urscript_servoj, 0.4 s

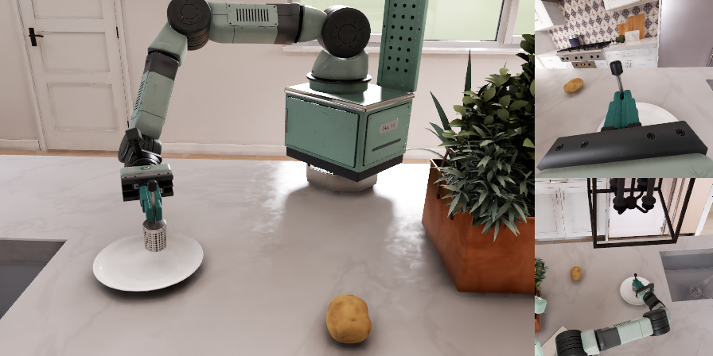R joints 38 82 35 84 64 51 26, 588 46 118, 39 91 -17, 92 -39 3, 4. Camera 935 723 504, -62 -68 -40, -74 67 1
servoj([0.6564, 1.4288, 0.6172, 1.4614, 1.1213, 0.8957, 0.4511])
rq_move(243)

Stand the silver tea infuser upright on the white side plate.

servoj([0.6990, 1.5126, 0.6597, 1.4381, 1.1851, 0.8995, 0.3857])
rq_move(254)
